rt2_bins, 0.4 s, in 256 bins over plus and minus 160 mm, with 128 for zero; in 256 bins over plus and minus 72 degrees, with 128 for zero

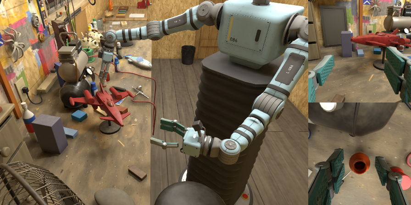R 342 -690 85, 27 -16 -95, -49 -87 1, 50. L 550 -29 172, 37 -93 -1, -93 -37 1, 80. Camera 976 360 687, -59 -58 -56, -70 71 1

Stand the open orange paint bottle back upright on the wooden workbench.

0 121 138 172 134 130 128 114 128 128 128 128 128 128 85
